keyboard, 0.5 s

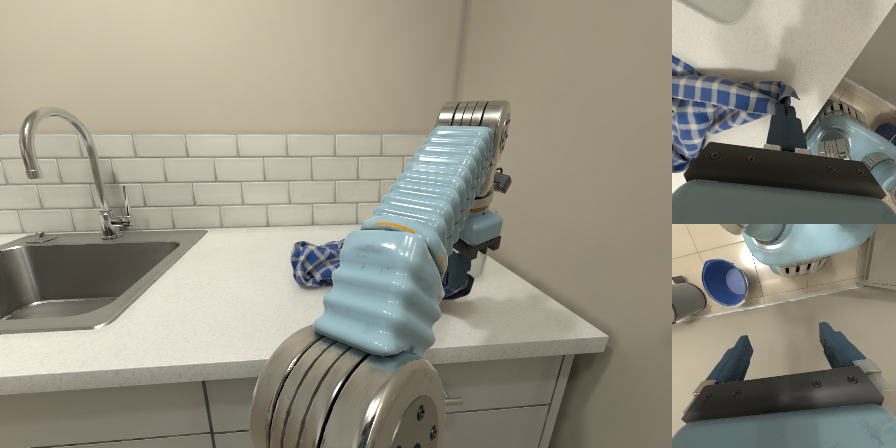R 353 262 -201, 0 100 0, -9 0 100, 94. L 186 211 411, 11 97 23, 40 16 -90, 2. Camera 1203, 0 29 96, 100 0 0

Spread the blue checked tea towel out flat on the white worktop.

L> d17 f52 s18 k8 q7 z32
